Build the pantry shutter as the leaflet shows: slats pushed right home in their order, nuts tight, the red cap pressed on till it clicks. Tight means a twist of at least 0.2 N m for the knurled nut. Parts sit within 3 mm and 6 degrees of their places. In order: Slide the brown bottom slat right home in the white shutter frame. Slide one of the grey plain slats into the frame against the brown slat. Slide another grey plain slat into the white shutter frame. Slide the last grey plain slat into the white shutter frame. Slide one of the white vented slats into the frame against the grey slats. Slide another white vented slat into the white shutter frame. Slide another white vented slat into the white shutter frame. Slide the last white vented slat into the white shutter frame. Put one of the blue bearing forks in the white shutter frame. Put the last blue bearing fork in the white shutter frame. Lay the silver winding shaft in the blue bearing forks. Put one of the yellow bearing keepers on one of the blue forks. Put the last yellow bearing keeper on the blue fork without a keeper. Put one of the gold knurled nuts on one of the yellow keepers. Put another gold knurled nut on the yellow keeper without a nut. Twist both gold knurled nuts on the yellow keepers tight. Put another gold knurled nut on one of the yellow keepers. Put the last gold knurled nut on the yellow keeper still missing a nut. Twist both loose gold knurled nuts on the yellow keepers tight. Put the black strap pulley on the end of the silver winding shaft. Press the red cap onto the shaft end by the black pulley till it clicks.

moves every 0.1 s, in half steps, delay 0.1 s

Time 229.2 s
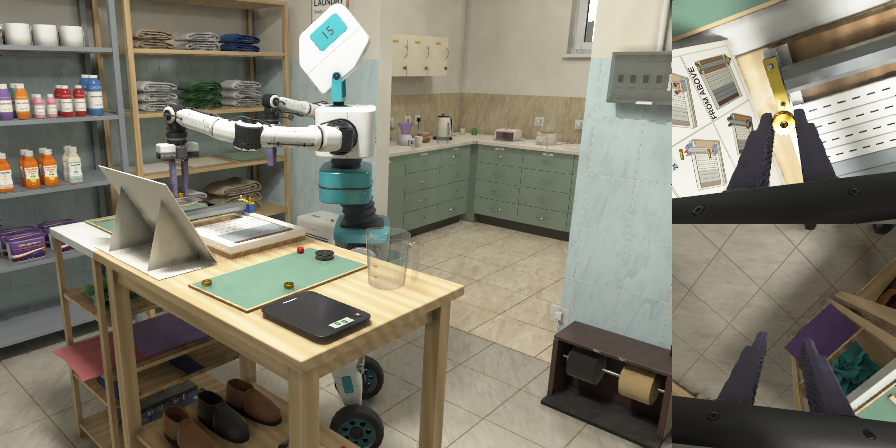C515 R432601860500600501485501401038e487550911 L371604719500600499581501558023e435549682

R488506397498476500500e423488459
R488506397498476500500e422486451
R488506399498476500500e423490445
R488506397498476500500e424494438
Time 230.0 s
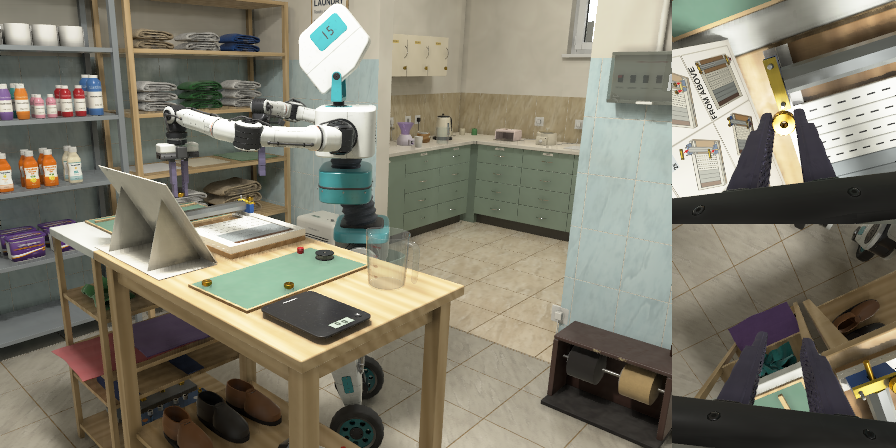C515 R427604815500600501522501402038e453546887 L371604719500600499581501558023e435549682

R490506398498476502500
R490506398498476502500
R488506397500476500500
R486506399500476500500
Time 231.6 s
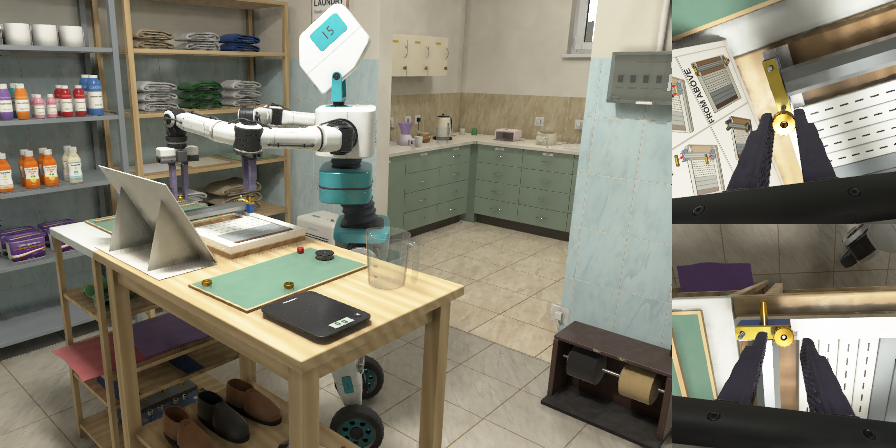C515 R421610769499600500557501418038e436547842 L370608719500600499581500558023e435550682

R500544500 L500544500
R500532500 L500530500
R500516502 L500514498
hold
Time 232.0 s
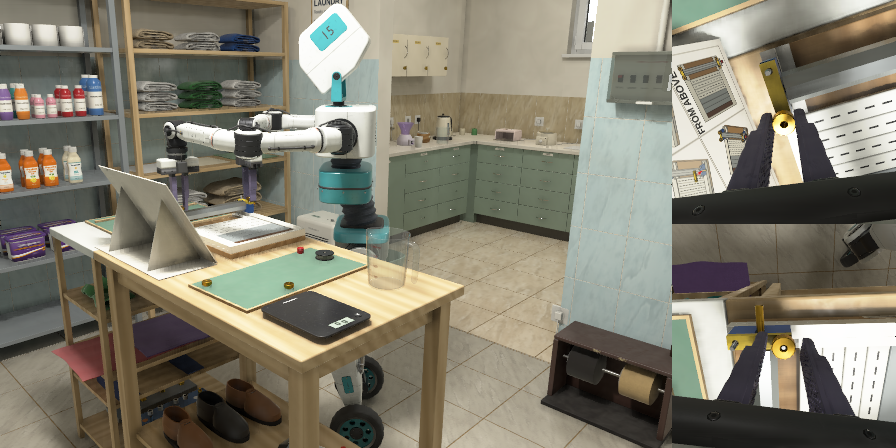C515 R421619769500600500557500418038e435552843 L370617719500600499581501558023e435554681

hold
R500500498500500500479
hold
R500500500
hold
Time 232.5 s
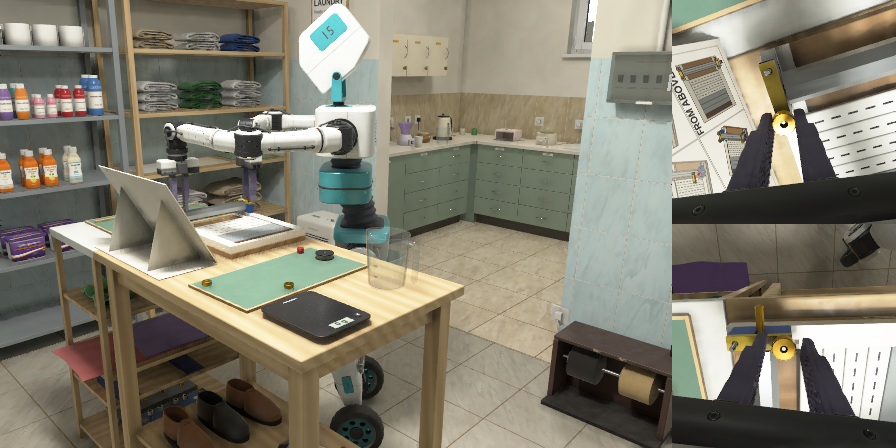C515 R421619769500600500557500418038e435553843 L370617719500600499581501558023e435555681

hold
hold
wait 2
R500500500500520500490 L500506502
R500500500500542500500 L500512502
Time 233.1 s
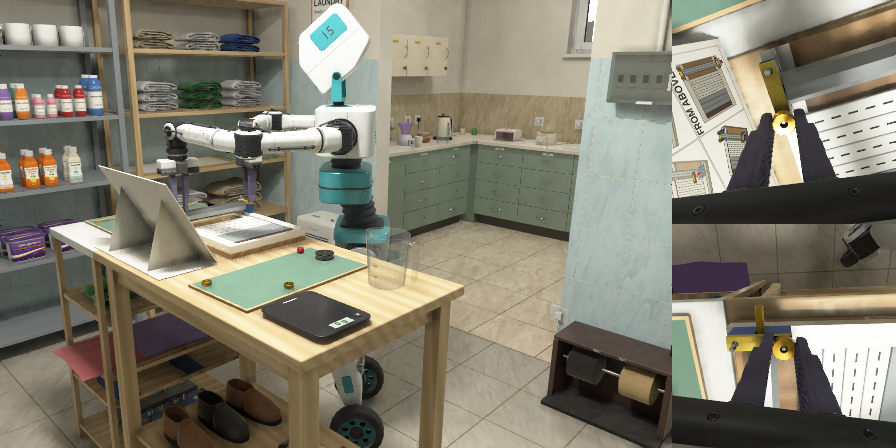C515 R421619769500600500557500418024e435553843 L370617719500600499581501558023e435555681

R500500500500570500500
R500500500500594500500 L500504502502504500500
R500500500500606500500 L500502502500520500500
R500500500500608500500e500492496 L500502502500540500500
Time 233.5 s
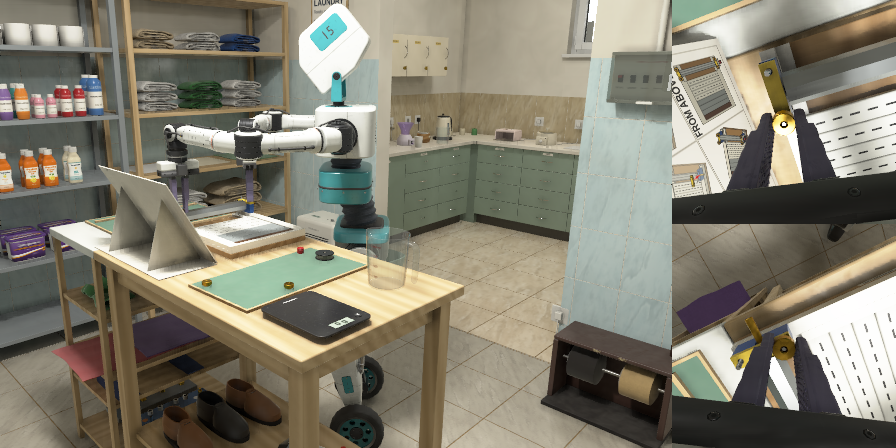C515 R421619769500600500510500401024e435552843 L370618718500600500582501558023e435555681

R500500500500606500500 L500502502500570500500
R500500502500606500500 L500502502500596500500
R500500502500608500500 L500502502500608498500
R500500502500608500500 L500502502500610498500e500496500
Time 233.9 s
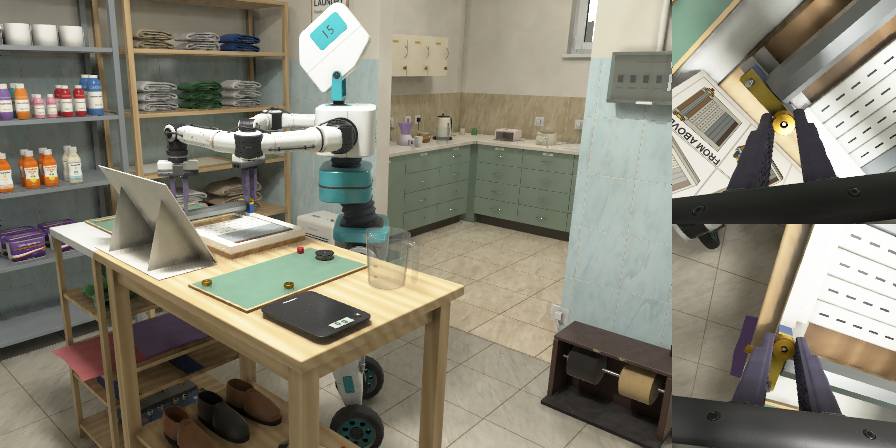C515 R421619769499600500435500424023e435551843 L370619718499600500599501512023e435555681

R500500502500606500500e500492500 L500502502500610500500
R500500502500606500500 L500502502500610500500
R500500502500608500500 L500502502500610498500
R500500502500608500500 L500502502500608498500
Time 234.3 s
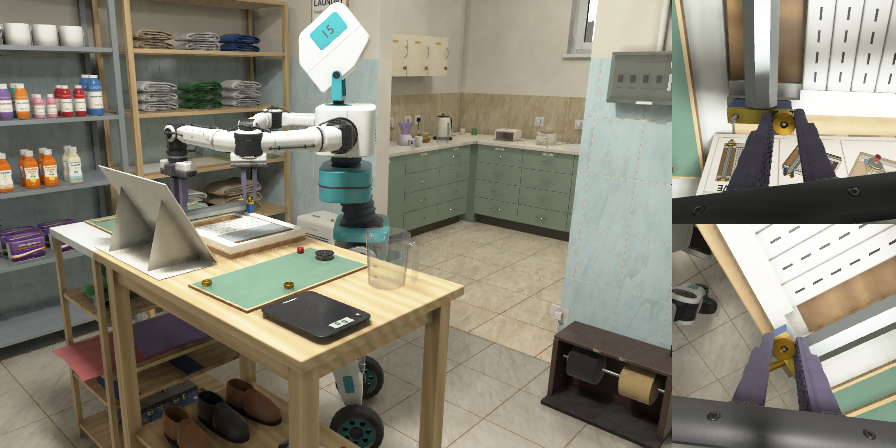C515 R421619769500600500400500495023e435550842 L370619718499600500576501435023e435554681

R500500502500606500500 L500502502500608500500
R500500502500606500500 L500502502500608500500
R502500502500608500500 L500502502500610500500e498498500
R502500502500608500500e500492502 L500502502500610500500
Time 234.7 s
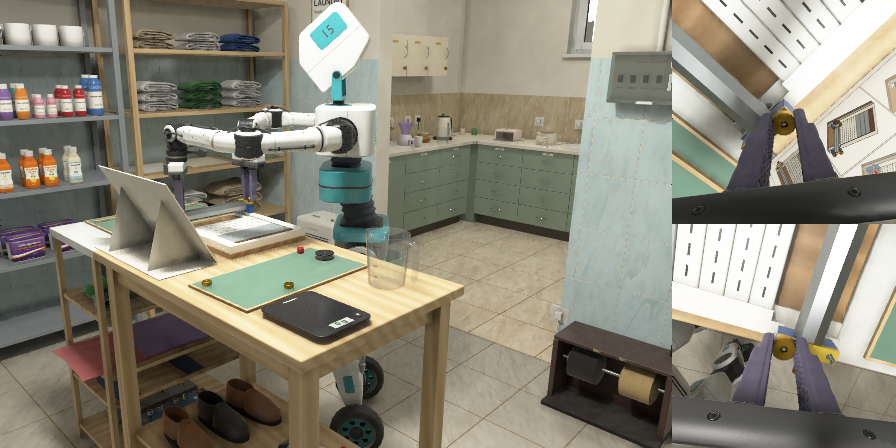C515 R421619769500600501427500569023e435550842 L370619719500600500504500400023e435555681

R502500502500606500500 L500502502500608500500
R502500502500606500500 L500502502500608500500
R502500502500608500500 L500502502500610500500
R502500502500608498500 L500502502500610500500
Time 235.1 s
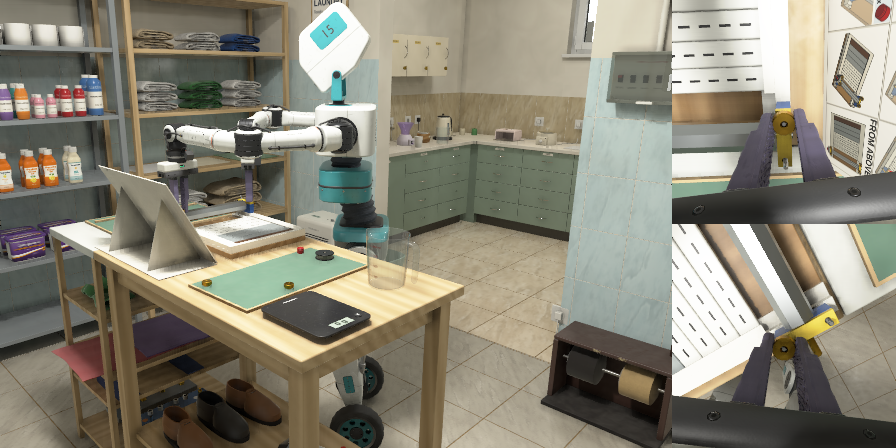C515 R421619769500600500500500600023e435548842 L370619719500600500429500429023e435554681

R502500500500606498500 L500502502500608500500
R502500500500606500500 L500502502500608500500e498498500
R502500500500608500500e502490502 L500502502500610500500
R502500500500602500515 L500502502500610500500
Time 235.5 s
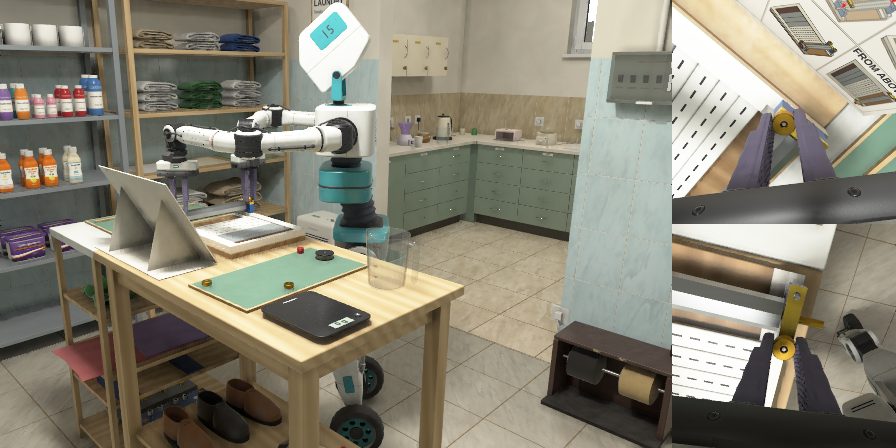C515 R421619769500600500572500569023e436548842 L370619719500600500400500504023e435555681

R502500500500578500508 L500502502500608500500
R502500500498548500500 L500502502500608500500e498498500
R500500500498524500500 L500502502500610500500
R500500500 L500502502500610500500
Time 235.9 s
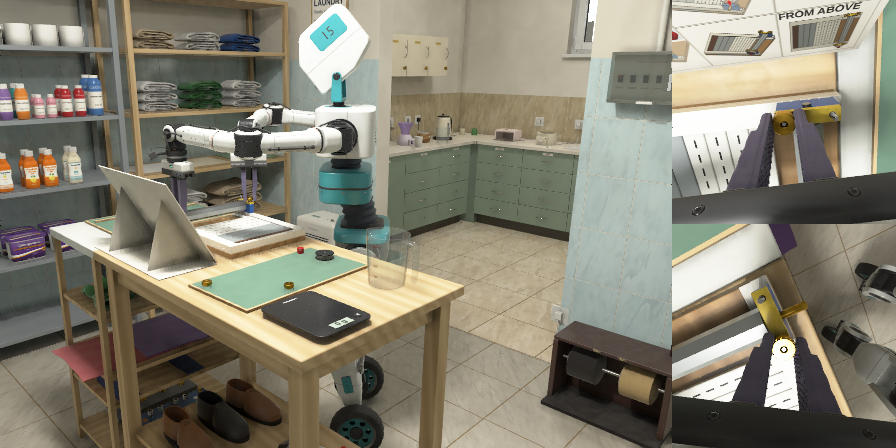C515 R421619769500600500599500515032e436546843 L370619719500600500443500582023e435555681

L500502502500608500500e500498498
L500502502500604500514
L500502502500580500508
L500502502500550500500
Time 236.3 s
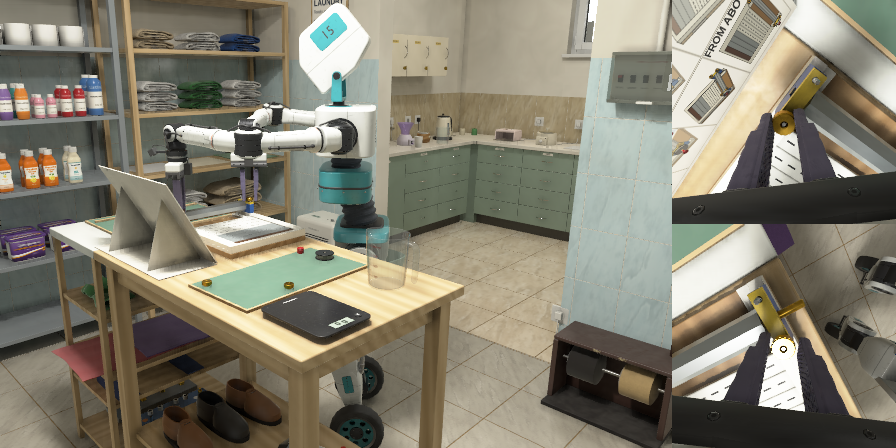C515 R421619769500600499599500514031e436546843 L370619719500600500518500598023e435555681

L500502500500522500500
L500500498500506500500
hold
hold
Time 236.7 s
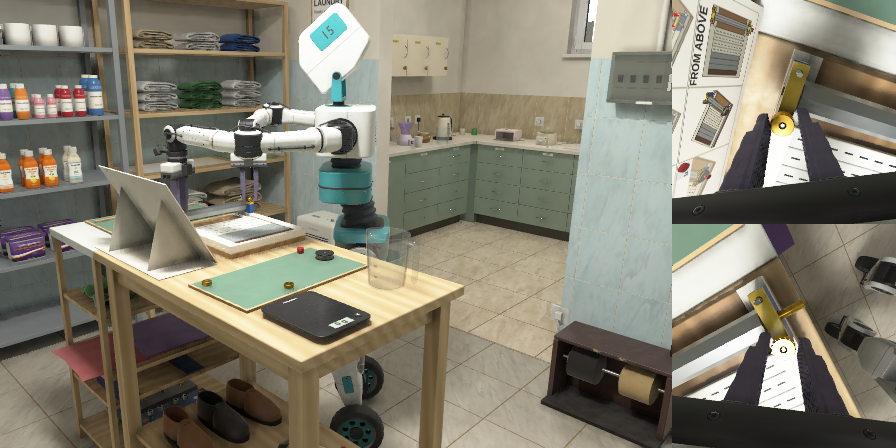C515 R421619769500600499599500514031e436546843 L370619719500600500533500594031e435555681

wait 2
R500500500500480500500 L500500500500480500500
R500500500500456500500 L500500500500458500500
R500500500502430500500 L500500500500430500500e500496498
R500500500500408500500 L500500500500406500500
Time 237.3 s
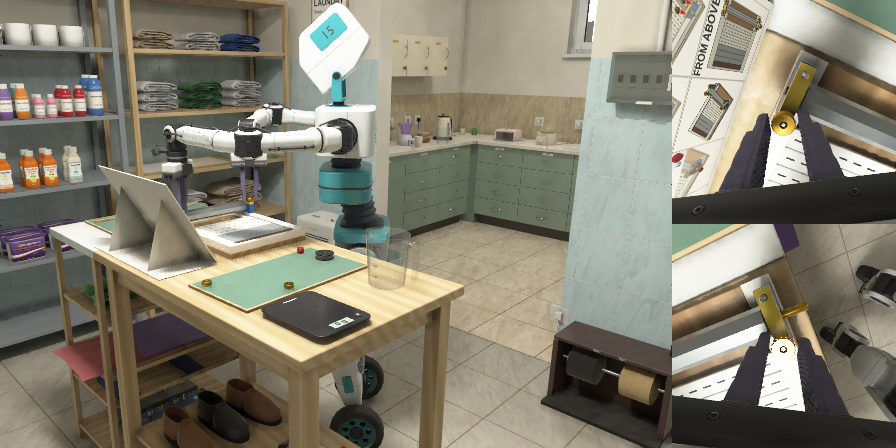C515 R421619769500600499596500529031e436546843 L370619719500600500518500598031e435555681

R500500500500396500500 L500500500500396500500
R500500500500394500500 L500500500500394500500e500498498
R500500500500396500500 L500500500500392500500
R500500500500396500500 L500498500500392500500
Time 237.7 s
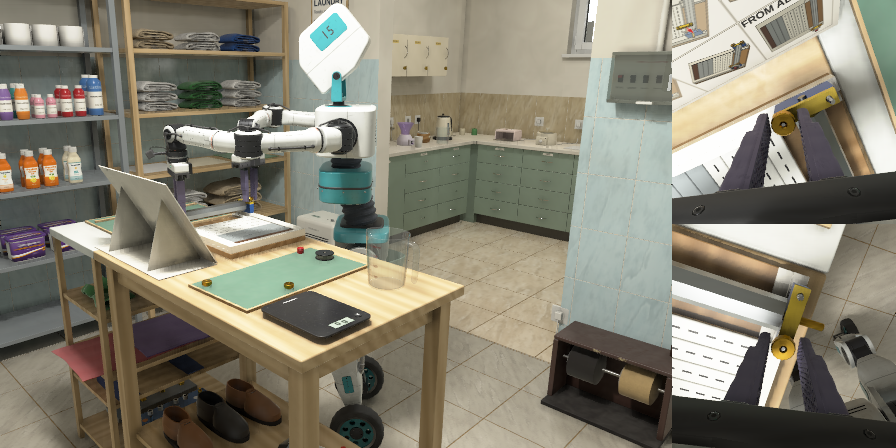C515 R421619769500600500550500586031e436547843 L370619719500600500446500584031e435555681

R500500500500394500500 L500500500500394500500
R500500500500394500500 L500500500500394500500e498498500
R500500500500396500500 L500500500500394500500
R500500500500396500500 L500500500500394500500
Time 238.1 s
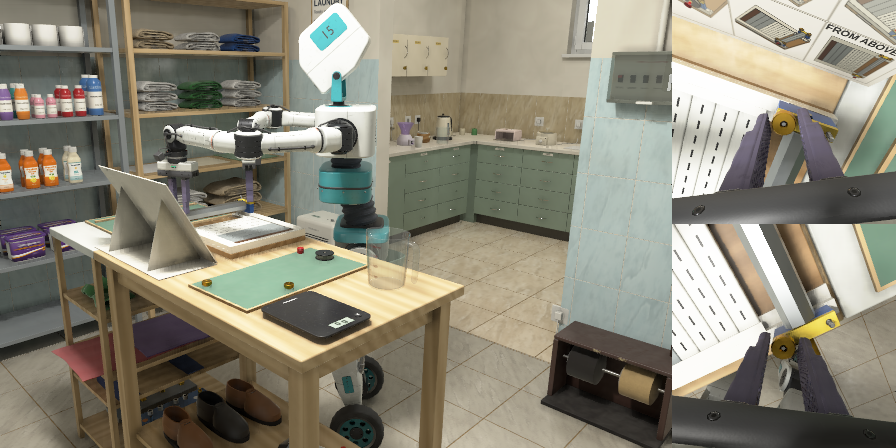C515 R421619769501600500474500596031e436549842 L370619719500600500402500519031e435555681

R500500500500394500500 L502500500500394498500e498498500
R500500500500394500500 L500500500500394498500
R500500500500394500500 L500500500500394500500
R500500500498396500500 L500500500500392500500
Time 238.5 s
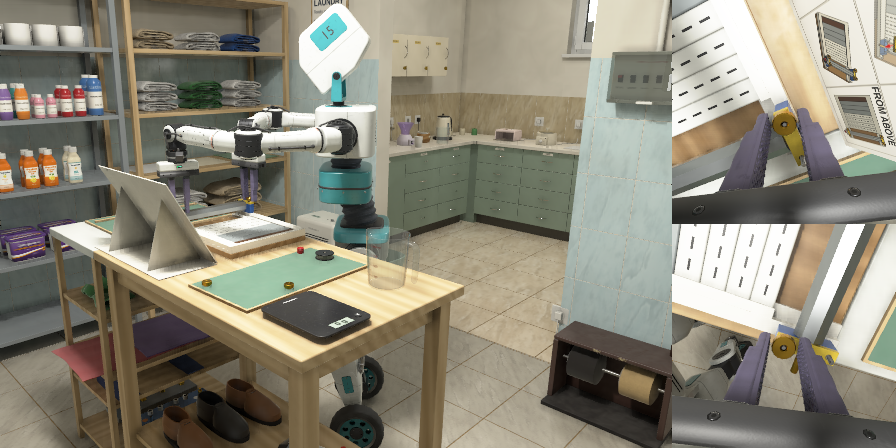C515 R421619769500600501408500540031e435550842 L370619719500600500424501435031e435555681

R500500498500396500500 L500500500500392500500e500496498
R500500500500394500500 L500500500500394500500
R500500500500394500500 L500500500500394500500
R500500500500396500500 L500500500500394500500
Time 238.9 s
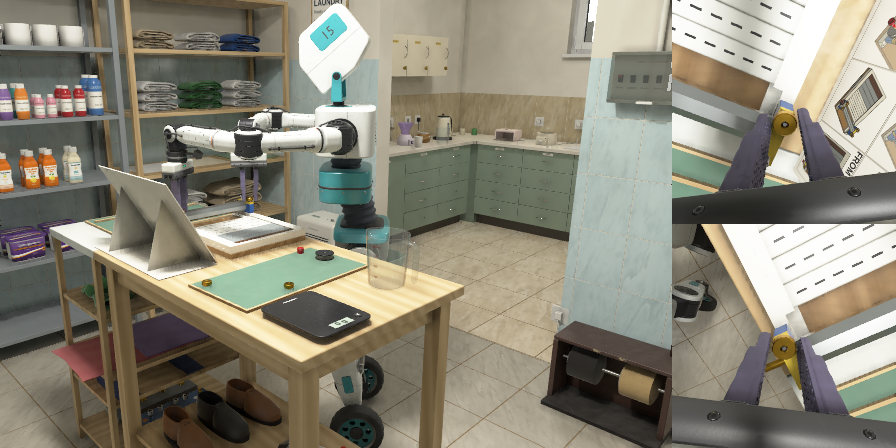C515 R421619769500600500404500471031e435551843 L370619719500600500485500401031e435555681

R500500500500396500500 L500500500500394500500e500496498
R500500500500394500500 L500500500500394500500
R500500500500394500500 L500498500500394500500
R500500500500394500500 L500500500500394500500
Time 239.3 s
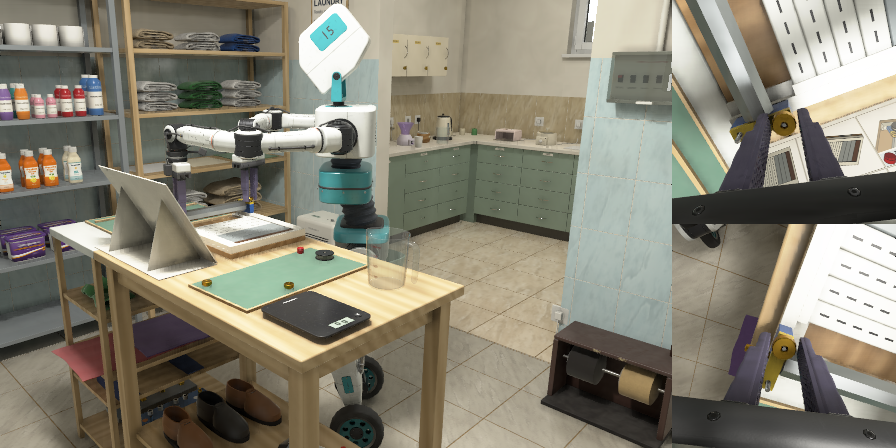C515 R421619769500600500453500412031e435551843 L370619719500600500561500421031e435555681

R500500500500396500500 L500500500500394500500e500498498
R500500500500396500500 L500500500500394500500
R500500500500394500500 L500500500500392502500
R500500500500400502486 L500500500500398502486
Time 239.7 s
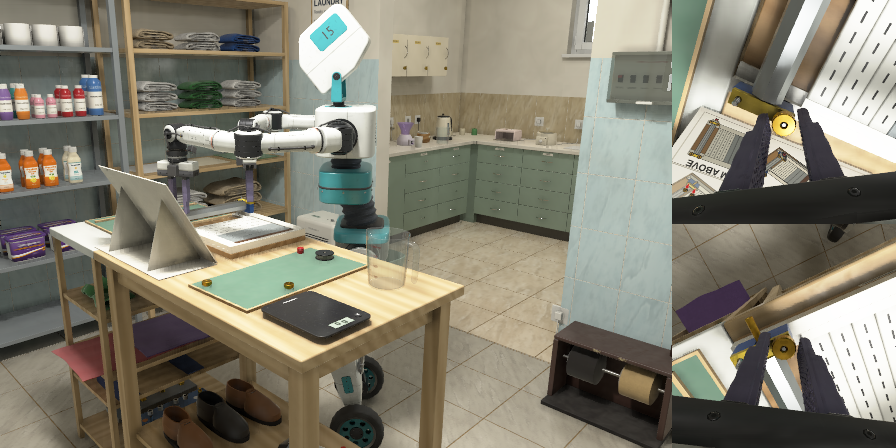C515 R421619769500600499531499405031e435552843 L370619719500600500599500489031e435555681

R500500500500424502500 L500500500500422500500
R500500500500454500500 L500500500500454500500e500496500
R500500500500496500500 L500500500500496500500
R500500500500534500500 L500500500502534500500
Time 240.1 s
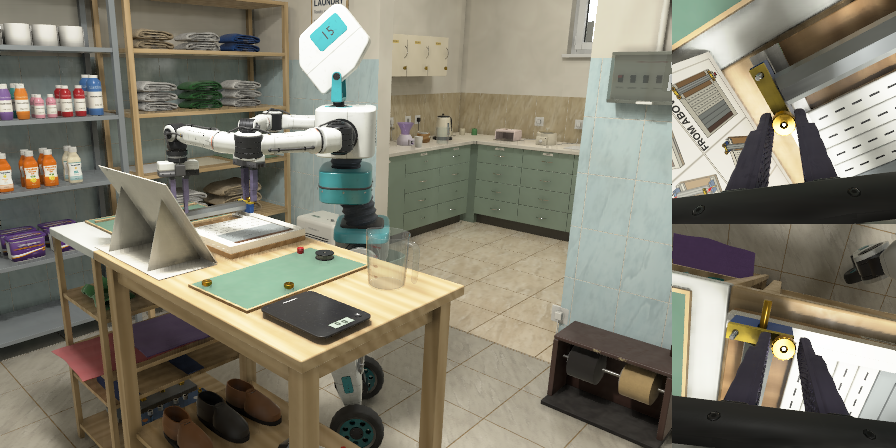C515 R421619769500600499577500437031e435552843 L370619719500600499589501546024e435555681

R500500500500568500500 L500500502502570500500
R500500500500594500500 L500500502500596500500
R500500500500604500500 L500500500500606500490e500494498
R500500500500606498490 L500500500500606500500
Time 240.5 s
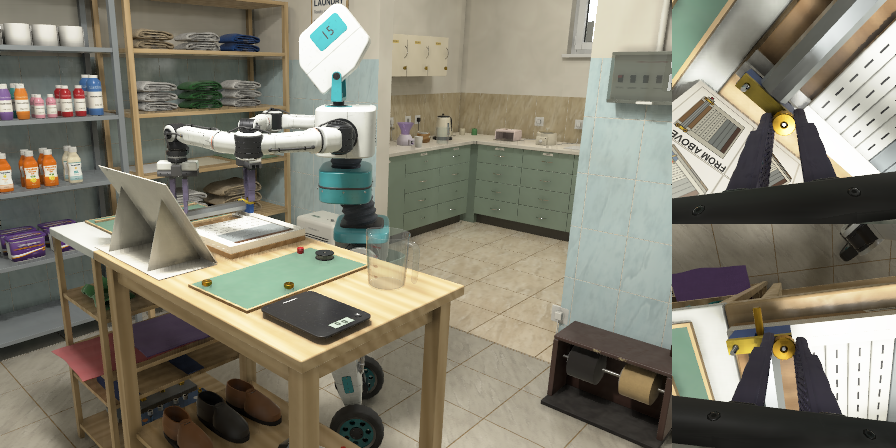C515 R421619769499600500541500409024e435552843 L370619719500600500600500501023e435556681

R500500500500606498500 L500500500500606500500
R500500500500604500500 L500500502500606500500
R500500500500604500500 L500500502500606500500e498496500
R500500502500606500500 L500500502500606500500
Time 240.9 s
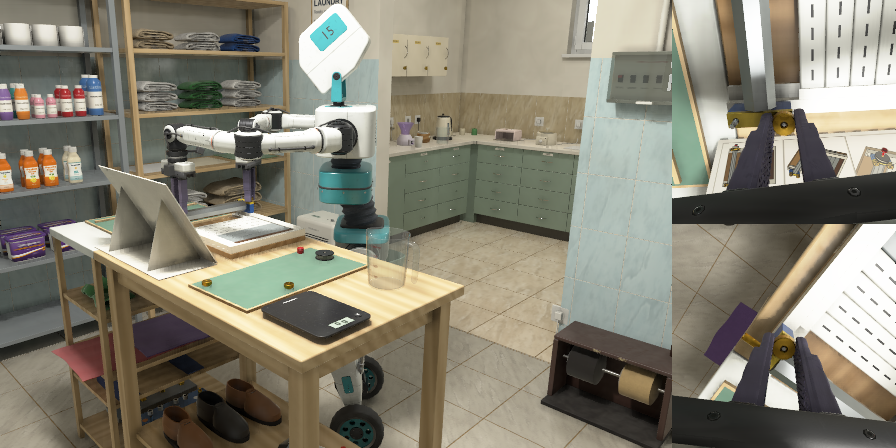C515 R421619769500600500464500407023e435552843 L370619719500600500570501428023e435555681

R500500502500606500500 L500500502500606500500
R500500502500606500500 L500500502500606500500
R500500502500606500500 L500500502500608500500e500496498
R500500502500606500500 L500500502500608500500
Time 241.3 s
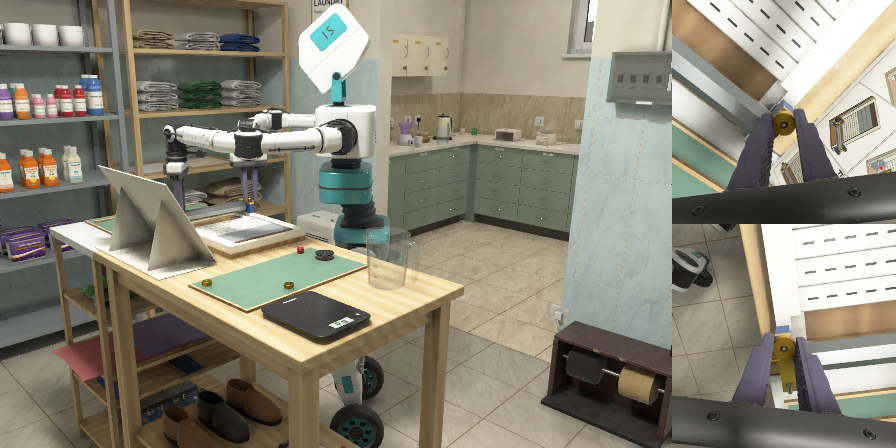C515 R421619769500600500404500471023e435551843 L370619719500600501487501401023e435555681

R500500502500604500500 L500500502500606500500
R500500502500604500500 L500500502500606500500
R500500502500606500500 L500500502500606500500e500498500
R500500502500606500500 L500500502500606500500
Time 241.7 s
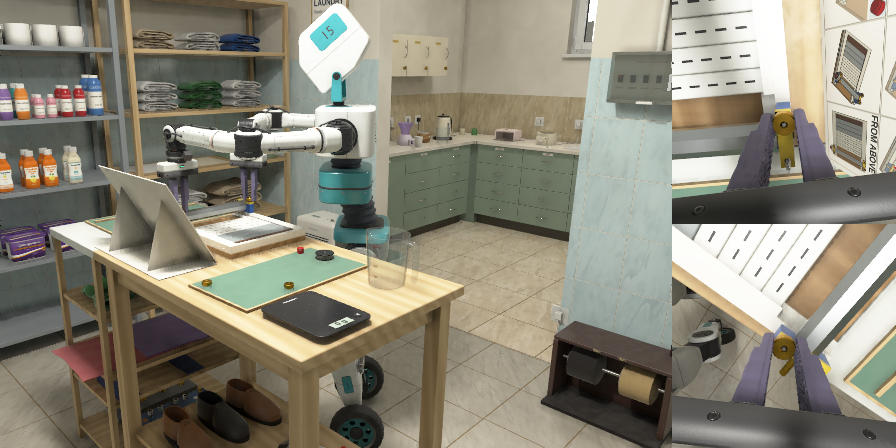C515 R421619769500600500412500547023e435550842 L370619718500600500419501441023e435555681

R500500502500606500500 L500500502500606500500
R502500502500606500500 L500500502500608500500e500498498
R502500502500606500500e500488500 L500500502500608500500
R502500502500604500500 L500500502500606500500
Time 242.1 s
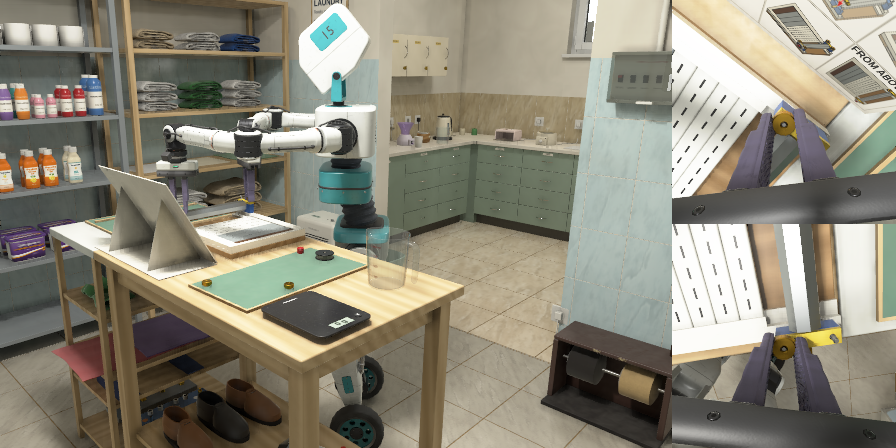C515 R421619769500600500464500593023e435550842 L370619718500600500400500507023e435555681

R502500502500604500500 L500500502500606500500
R502500500500606500500 L500500502500606500500
R502500500500606500500 L502500502500606500500
R502500500500606500500 L502500502500606500500
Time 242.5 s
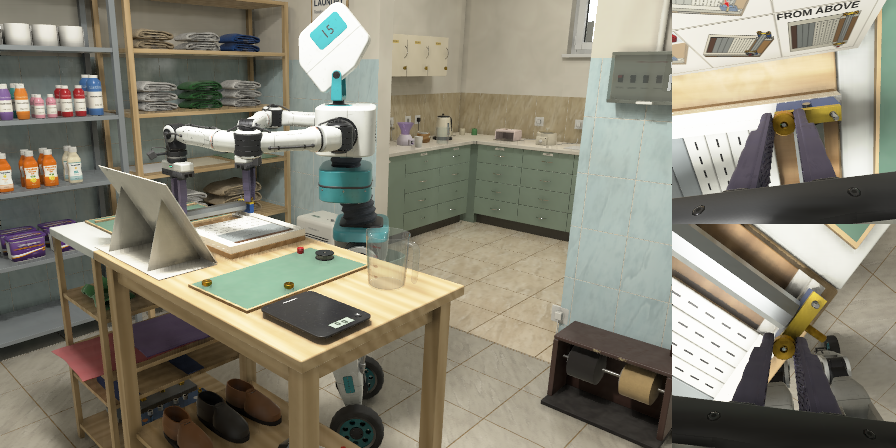C515 R421619769500600500541500591023e435548842 L370619718500600500436500577023e435555681

R502500500500606500500 L502500502500608500500e500498498
R500500500498600500515 L500500502500602500514
R500500500498576500508 L500500502500578500508
R500500500500548500500 L502500502500548500500
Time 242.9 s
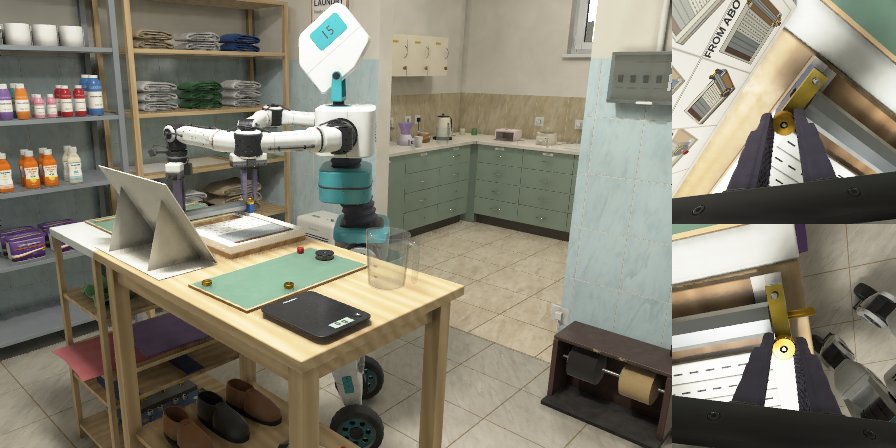C515 R421619769500600500596500529023e436547843 L370619719500600500517500599023e435555681

R500500500500524500500 L502500502500524500500
L500500498
hold
hold
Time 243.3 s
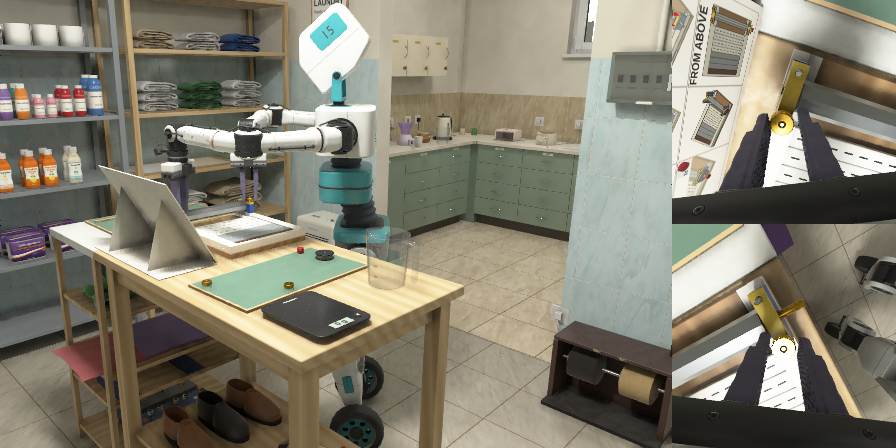C515 R421619769500600500599500513031e436547843 L370619719500600500533500594031e435555681

hold
hold
R500500500500480500500 L500500500500480500500
R500500500500456500500 L500500500500456500500e498496500
R500500500500430500500 L500500500500428500500
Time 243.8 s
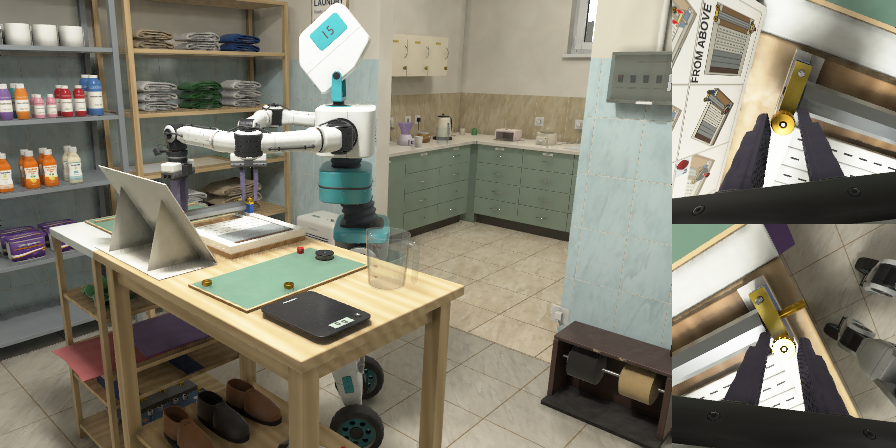C515 R421619769500600500598500519031e436547843 L370619719500600500527500596031e435555681

R500500500500408500500 L500500500500406500500
R500500500500398500500 L500500500500396500500e498498500
R500498500500394500500 L500500500500394500500
R500498500500394500500 L500500500500394500500
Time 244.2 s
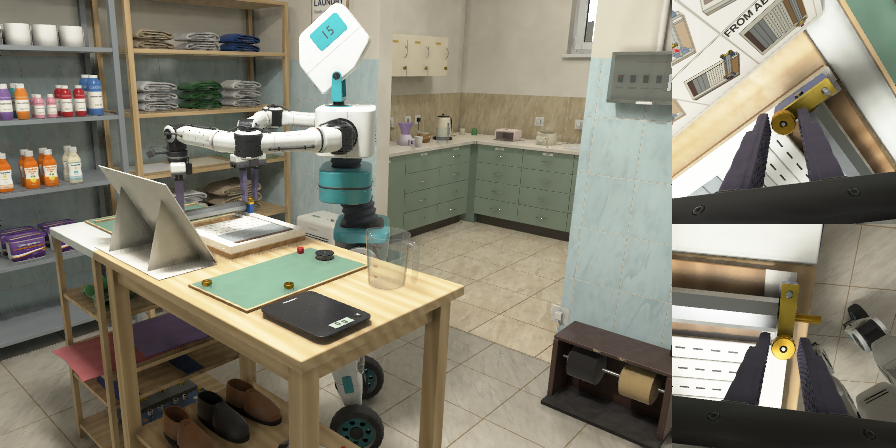C515 R421619769501600500567500574031e436548843 L370619719500600500463500593031e435555681

R500500500500394502500 L500500500500394500500
R500502500500394502500 L500500500500394500500e500496498
R500500500500396500500 L500500500500394500500
R500500500500396500500 L500500500500394500500
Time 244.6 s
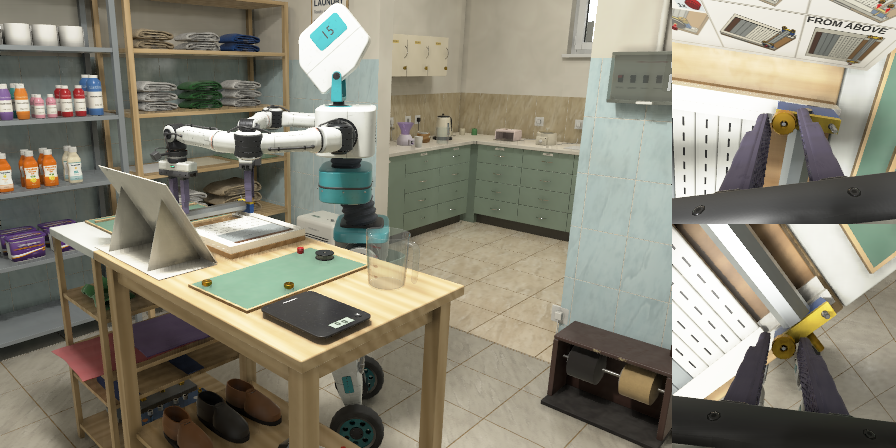C515 R421619769500600500484500599031e435550842 L370619719500600500404500528031e435555681

R500500500500394500500 L500500500500394500500
R500500500500394500500 L500500500500394500500e500498498
R500500500500396500500 L500500500500394500500
R500500500500396500500 L500500500500394500500
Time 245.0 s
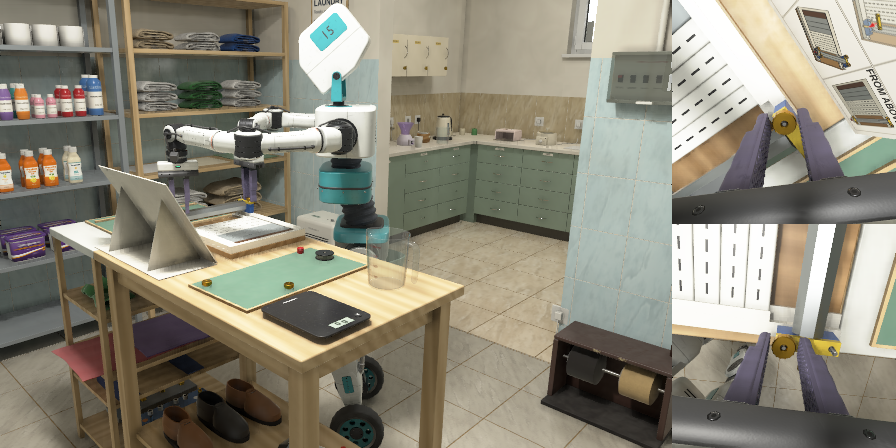C515 R421619769500600500418500557031e435551843 L370619719500600500413500451031e435555681

R500498500500394500500 L500500500500394500500e500498498
R500500500500394500500 L500500500500394500500
R500500500500394500500 L500498500500394500500
R500500500500394500500 L500500500500394500500
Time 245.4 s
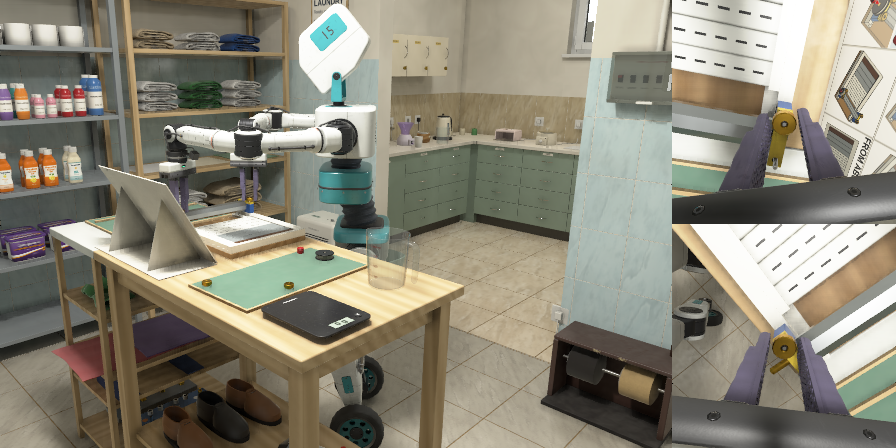C515 R421619769500600500402500481031e435551843 L370619719500600500475500403031e435555681

R500500500500396500500 L500500500500394500500e500496498
R500500500500396500500 L500500500500394500500
R500500500500394500500 L500498500500394500500
R500500500500394500500 L500500500502394500500
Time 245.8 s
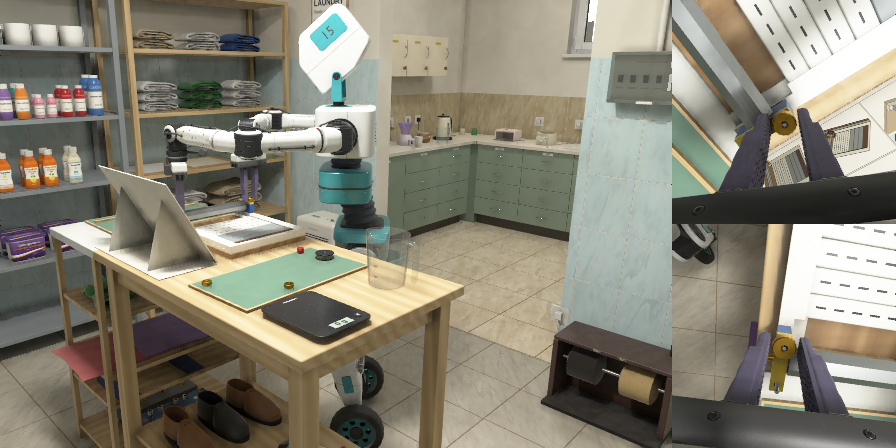C515 R421619769500600500437500423031e435552843 L370619719500600500544500410031e435555681

R500500500500396500500 L500500500500394502500e502498496
R500500500500396500500 L500502500500392500500
R500500500500394500500 L500500500500394500500
R500500500500394502500 L500500500500394500500
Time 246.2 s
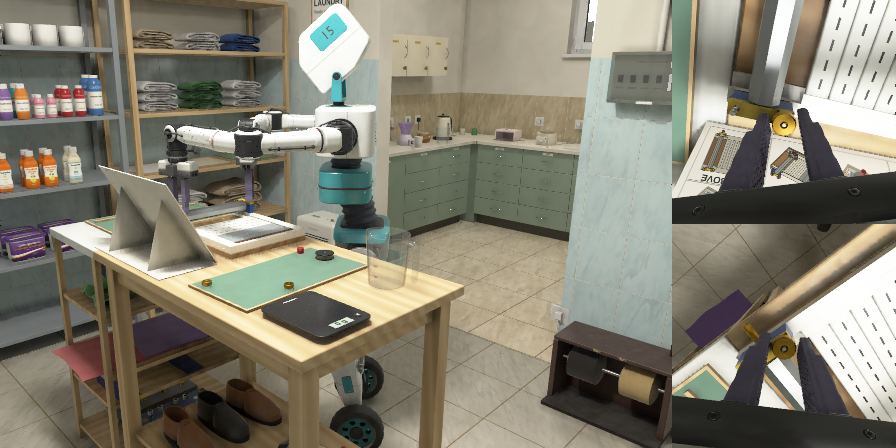C515 R421619769500600499511499401031e435552843 L370619719500600500595500470031e435555681

R500500500500400502486 L500500500500398502486e500498498
R500500500500424500500 L500500500500422500500
R500500500502454500500 L500500500500456500500
R500500500502496500500 L500500502500496500500
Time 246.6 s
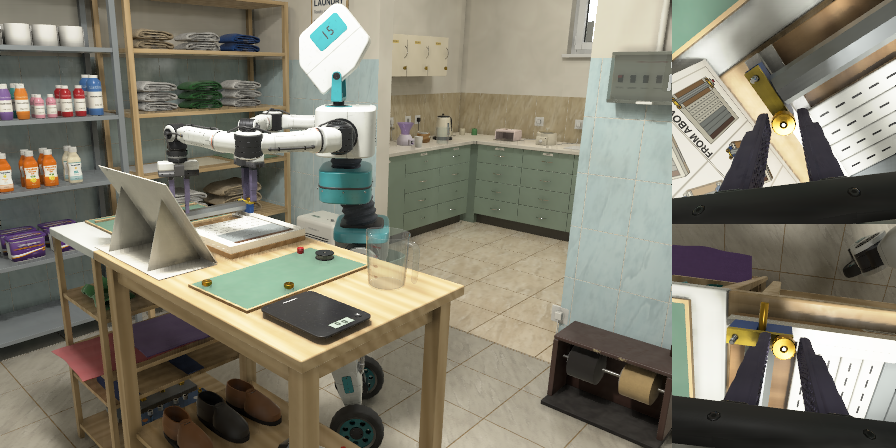C515 R421619769500600499573499432031e435553843 L370619719500600500592500540031e435555681

R500500500500534500500 L500500500500534500500
R500500500500570500500 L502500500500570500500
R500500500500594500500 L502500500500594500500e502496496
R500500500500604500490 L500500500500604500500
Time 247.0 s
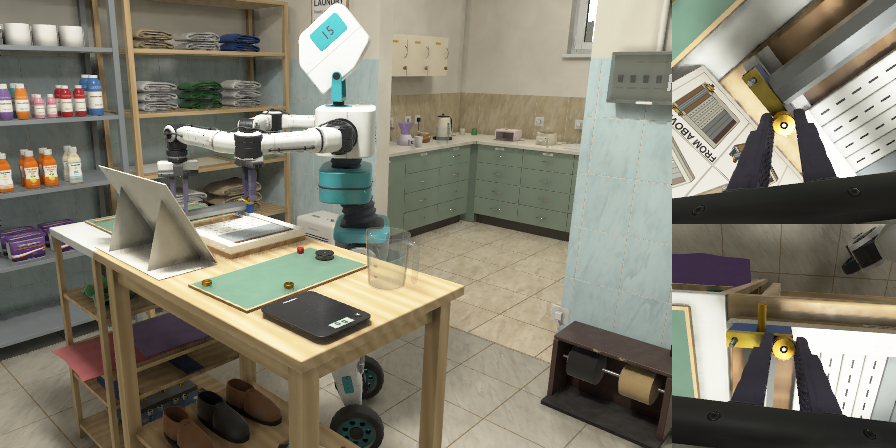C515 R421619769500600500550500413024e435552843 L370619719499600500599501510023e435555681

R498500500500604500500 L500500500500606500490
R498500500500604500500 L500500500500606500500
R500500500500606500500 L500500500500606498500e500494500
R500500500500606500500 L500500500500608498500
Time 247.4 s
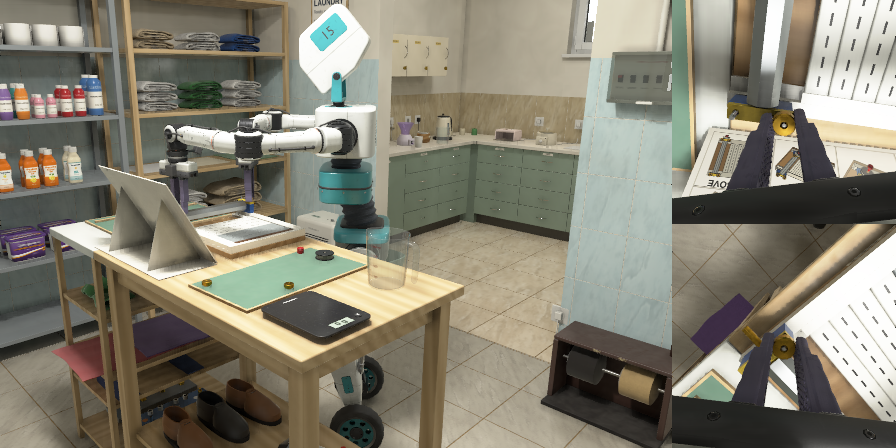C515 R421619769500600500473500404024e435552843 L370619719499600500577501436023e435555681

R500500502500606500500 L500500500500608500500
R500500502500606500500 L500500500500606500500
R500500502500604500500 L500500500500606500500e498496500
R500500502500604500500 L500500502500606500500
